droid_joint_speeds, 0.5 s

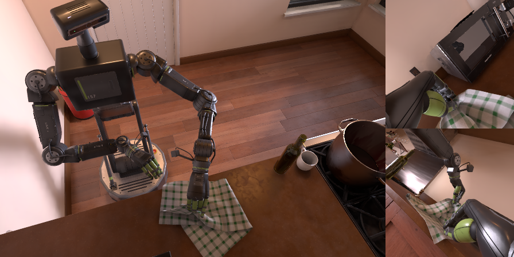R joints 41 11 -88 99 -50 -55 89, 453 167 951, 70 43 -58, 47 33 82, 0, tips 14 42 125, 21 48 125, 4 51 125, -12 50 122, -27 53 110. L joints 61 46 -50 81 68 -41 0, 672 246 1057, 39 -18 -90, -82 38 -43, 0, tips 15 -36 125, 22 -51 126, 3 -52 126, -12 -47 122, -27 -90 109. Torso joints 471. Camera 929 140 1946, -55 20 -81, 30 95 3

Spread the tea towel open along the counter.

[-0.21, -0.13, -0.11, -0.44, -0.88, -0.16, 0.70, 1.00, 0.000, 0.000, 0.000, 0.000, 0.000, 0.000, 0.000, 0.000, 0.000, 0.000, 0.000, 0.000, 0.000, 0.000, 0.000, 0.00, 0.00, 0.00, 0.00, 0.00, 0.00, 0.00, 1.00, 0.000, 0.000, 0.000, 0.000, 0.000, 0.000, 0.000, 0.000, 0.000, 0.000, 0.000, 0.000, 0.000, 0.000, 0.000, 0.000]
